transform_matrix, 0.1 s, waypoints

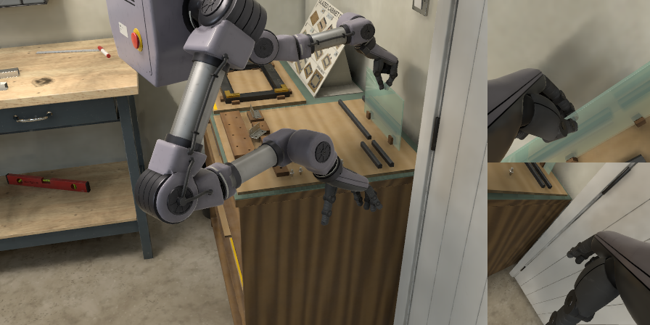R 257 -318 93, -1 -10 -100, 100 5 -2, 96, tips 15 -12 123, 26 105 124, 5 106 125, -16 106 122, -40 102 103. L 716 57 166, 3 -1 -100, -94 34 -3, 0, tips 14 -41 124, 21 -54 126, 5 -54 125, -11 -40 63, -27 -37 57. Base. Camera -446 -1110 843, 42 75 -51, 86 -51 -4
right matrix: -0.048 0.999 -0.011 0.257 0.994 0.047 -0.097 -0.318 -0.096 -0.016 -0.995 0.093; gripper: 0.096; thumb: 0.015 -0.012 0.123; index: 0.026 0.105 0.124; middle: 0.005 0.106 0.125; ring: -0.016 0.106 0.122; little: -0.040 0.102 0.103
left matrix: -0.341 -0.940 0.026 0.716 -0.940 0.341 -0.015 0.057 0.005 -0.029 -1.000 0.166; gripper: 0.000; thumb: 0.014 -0.041 0.124; index: 0.021 -0.054 0.126; middle: 0.005 -0.054 0.125; ring: -0.011 -0.040 0.063; little: -0.027 -0.037 0.057
base: 0.000 0.000 0.000

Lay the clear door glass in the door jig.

right matrix: -0.049 0.999 -0.008 0.257 0.994 0.048 -0.094 -0.318 -0.093 -0.012 -0.996 0.093
left matrix: -0.341 -0.940 0.024 0.714 -0.940 0.341 -0.012 0.061 0.003 -0.026 -1.000 0.219; thumb: 0.021 -0.082 0.100; index: 0.019 -0.031 0.115; middle: 0.005 -0.035 0.114; ring: -0.011 -0.040 0.060; little: -0.027 -0.038 0.054
